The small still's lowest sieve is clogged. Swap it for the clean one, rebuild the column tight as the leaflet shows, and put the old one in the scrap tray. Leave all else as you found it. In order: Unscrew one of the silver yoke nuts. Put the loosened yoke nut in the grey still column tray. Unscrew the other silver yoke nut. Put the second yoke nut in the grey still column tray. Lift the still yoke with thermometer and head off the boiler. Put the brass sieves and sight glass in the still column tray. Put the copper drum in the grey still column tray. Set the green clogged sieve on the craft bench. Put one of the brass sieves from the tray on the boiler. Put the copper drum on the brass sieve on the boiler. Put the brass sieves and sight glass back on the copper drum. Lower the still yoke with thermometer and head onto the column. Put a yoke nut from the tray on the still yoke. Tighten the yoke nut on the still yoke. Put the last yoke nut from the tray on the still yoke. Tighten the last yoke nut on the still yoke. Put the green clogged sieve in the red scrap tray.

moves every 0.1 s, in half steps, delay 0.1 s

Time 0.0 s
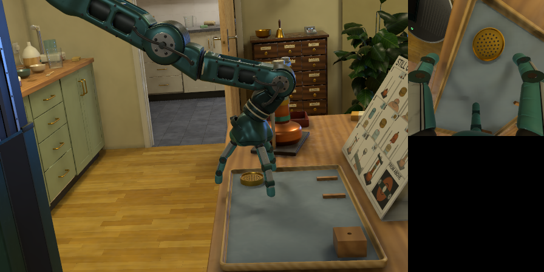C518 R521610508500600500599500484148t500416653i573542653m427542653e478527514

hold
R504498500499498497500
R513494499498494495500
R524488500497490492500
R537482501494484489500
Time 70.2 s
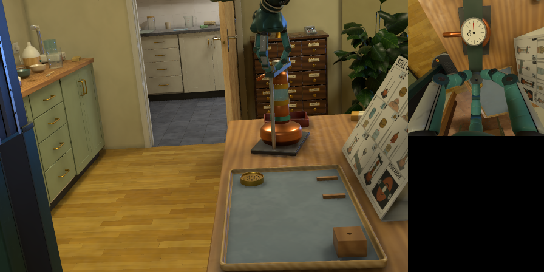C518 R542555574500600500556500417023t500481653i517510653m483510653e488492544

R500502500500510500500t500498500i502501500m499501500
R500502500500526500500t500497500m498501500
R500502500500548500500t500494500i505503500m495503500
R498502499500570500500i504502500
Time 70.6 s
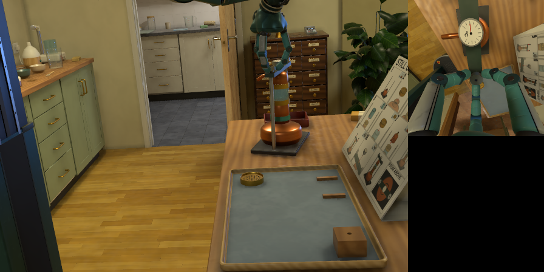C518 R542555575500600500540500408029t500477653i520511653m480511653e485502543

R499502497500582500500
R499500497500586500500m499501500
R500498500500588500500
R499500502500588500500
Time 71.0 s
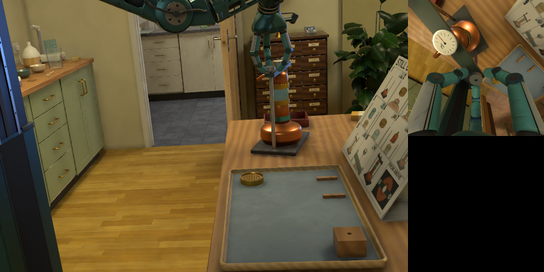C518 R542555574500600500488500401036t500474653i523513653m477513653e477517542

R499500502500586500500
R499500502500586500500
R497500501500578500500
R498500499498560499500
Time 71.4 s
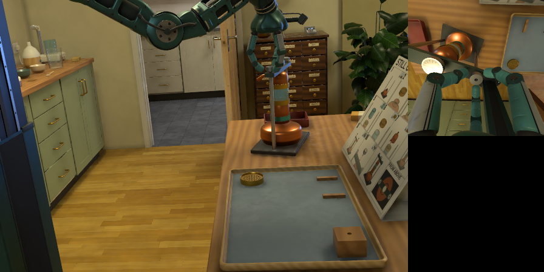C518 R542555575500600501433500426036t500474653i523513653m477513653e472524544

R500500500498538499500
R500500500500518500500
hold
hold
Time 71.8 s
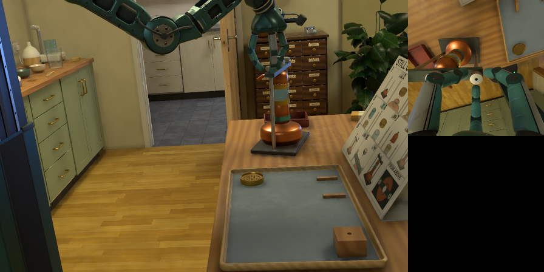C518 R542555575500600500417500445036t500474653i523513653m477513653e470525545

hold
Rt500505500i495497500m505497500
hold
Rt500505500i495497500
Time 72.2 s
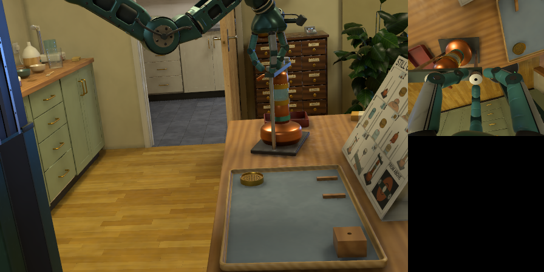C518 R542555574500600500417500444029t500478653i520511653m480511653e470525545

Rt500505500i495497500m505497500
Rt500505500i495497500m505497500
Rt500501500i499499500m505497500
R500500500500492500500t500503498i495497497m504498498
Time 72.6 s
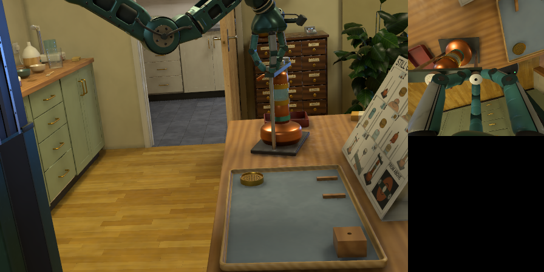C518 R542555574500600500417500444022t500480653i517510654m484509654e470525545

R500500500500478500500t500508496i489493494m510495495
R500500500500460500500t500511495i486492492m512493493
R500498500500442500500
R500498500500432500500
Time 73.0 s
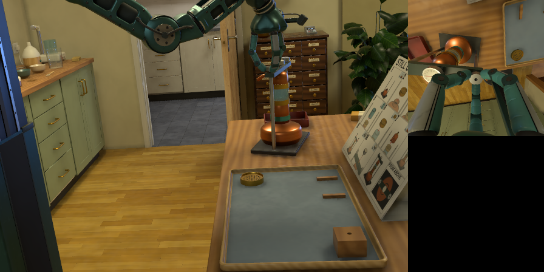C518 R542555574500600500434500425020t500481652i516509653m485509653e472524544

R500498500500428500500i487492494
R498498499500426500500
R498498499500426500500
R500498500502428501500
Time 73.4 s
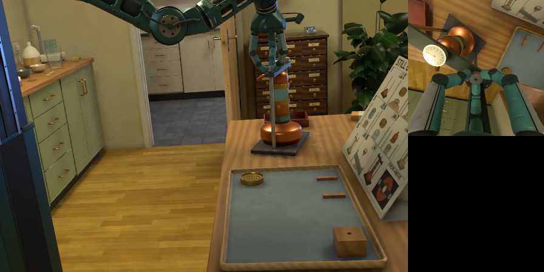C518 R542555574501600499481500402020t500481652i516509653m485509652e477517542

R500496500502428501500
R499496502500428500500
R499496502500428500500
R499496502500436500500i487492493
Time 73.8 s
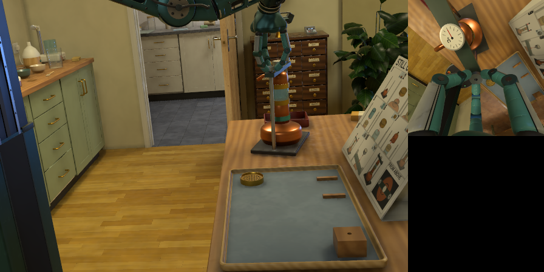C518 R542555574500600500533500405020t500481652i516509653m485509653e484505542

R500496500500450500500t500511495i486491492m513492493
R499496502500468500500t500512495i484490491m515492492
R499496502500484500500t500513494i483489490m516491491
Ri483489490
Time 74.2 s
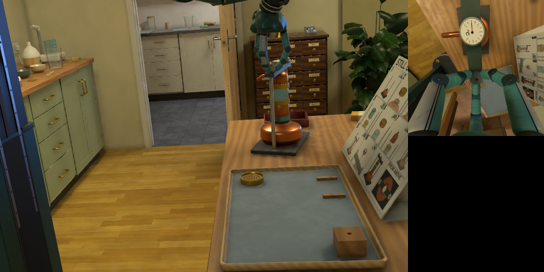C518 R542555574500600500556500417020t500482652i516509653m485509652e487494544

Ri483489490
Ri483489490
Rt500507498i491494496m508495496
R499500502t500499500i499500500m501500500
Ri501500500m499500500
Rt500498500i501501500m499501500
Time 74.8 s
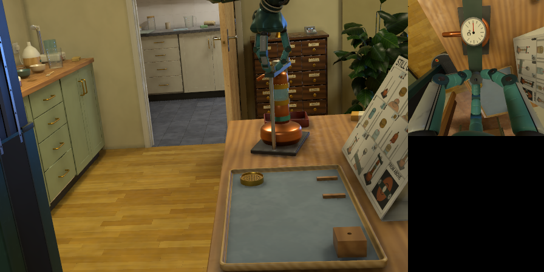C518 R542555574500600500556500417023t500480653i517510654m483510653e488493544

R500502500500510500500t500498499i502501499m499501499
R500502500500526500500t500497499i502501499m498501499
R498502499500548500500t500495500i506503499m494503499
R498500499500570500500i505503500
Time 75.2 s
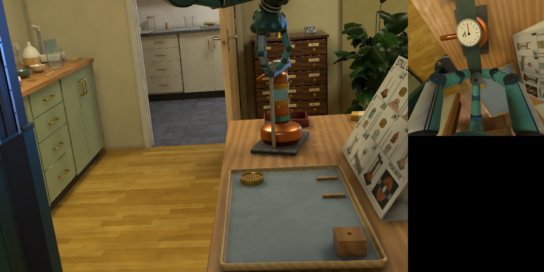C518 R542555575501600500540500408029t500477652i520511652m480511652e485502543

R498502499500584500500i503502500m496502500
R498502499500586500500t500498500
R497500501500586500500
R499500502500588500500
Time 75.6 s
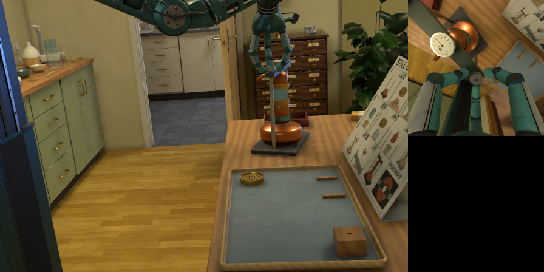C518 R542555574500600500481500402036t500474652i523513653m477513652e477517542

R500500500500588500500
R500500500500588500500
R500500500500576500500
R500500500501560498500
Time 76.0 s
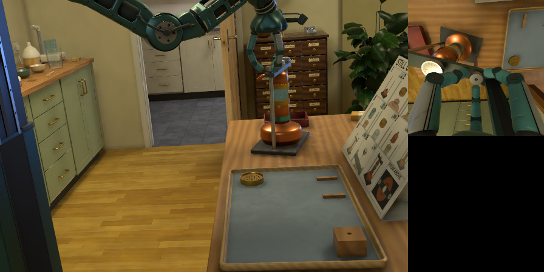C518 R542555574500600500424500435037t500474652i523513653m477513652e472524544

R500500500500538500500
R499500502500518500500
R500500500
hold
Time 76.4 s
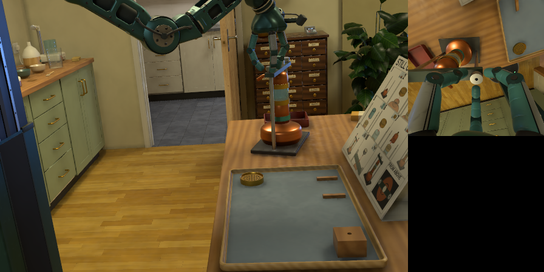C518 R542555575500600500417500445037t500474652i523513653m477513652e470525545

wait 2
Rt500502500i497499500m502499500
Rt500505500i496497500m504498500
hold
Rt500505500i495497500m504498500
Rt500504500i495497500m504498500
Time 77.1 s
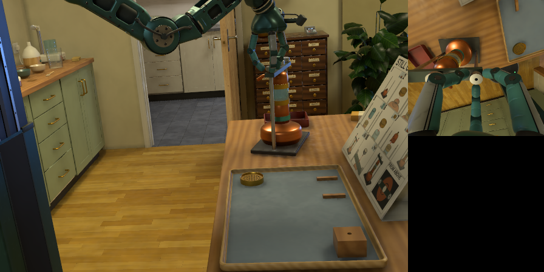C518 R542555575500600500417500444028t500478652i519511653m480512652e470525545

Rt500504500i495497500m504498500
Rt500499500i500500499m504498500
Rt500499500m504498500
Rt500504498i494496497m503498498
